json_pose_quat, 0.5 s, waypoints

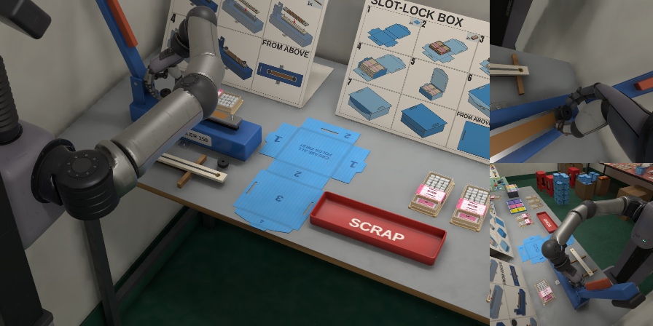R 541 10 98, 0 -1 -100, -52 85 -1, 33, tips 12 16 104, 20 62 105, 6 62 105, -8 34 55. Camera -685 -938 1239, 64 39 -67, 49 -87 -3
{"arm": {"position": [0.541, 0.010, 0.098], "rotation": [0.001, 0.273, -0.962, 0.004], "gripper": 0.033, "thumb": [0.012, 0.016, 0.104], "index": [0.020, 0.062, 0.105], "middle": [0.006, 0.062, 0.105], "ring": [-0.008, 0.034, 0.055]}}

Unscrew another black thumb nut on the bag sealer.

{"arm": {"position": [0.542, 0.010, 0.098], "rotation": [0.001, -0.180, -0.984, -0.001], "thumb": [0.012, 0.016, 0.105]}}
